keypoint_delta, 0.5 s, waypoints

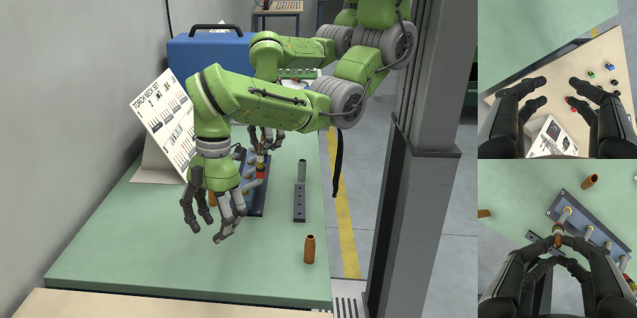R 61 467 988, 1 100 0, -52 0 85, 6, tips 19 -9 146, 18 13 146, -18 5 145, -18 -5 145. L -59 452 617, -5 100 -6, 79 0 -61, 34, tips 18 25 147, 18 -25 146, -18 -25 146, -18 25 146. Base. Camera 652, -1 45 89, 100 3 0

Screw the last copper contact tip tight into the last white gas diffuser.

R502499494488499503509499498t500517492i500476488m500479487r500520487 L500500500t500500500i500500500m500501500r500499500 B500500500
